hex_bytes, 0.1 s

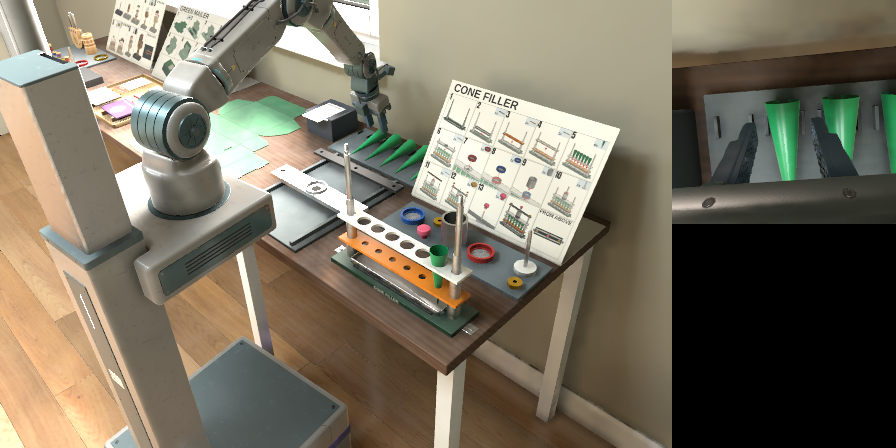R 67 770 1568, 19 94 27, 68 7 -73, 46. Base. Camera 832, -4 58 81, 100 7 0

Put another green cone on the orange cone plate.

847805880800800800954800800800
